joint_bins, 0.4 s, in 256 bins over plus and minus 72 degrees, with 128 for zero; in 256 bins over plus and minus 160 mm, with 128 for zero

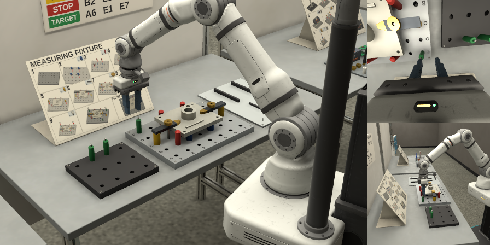R joints 4 38 89 0 54 11, 653 -40 128, 0 0 -100, 26 97 0, 33. Torso joints 535. Camera -390 1185 949, 49 -72 -48, -83 -56 0

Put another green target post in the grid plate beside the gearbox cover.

113 129 127 128 129 143 76 128
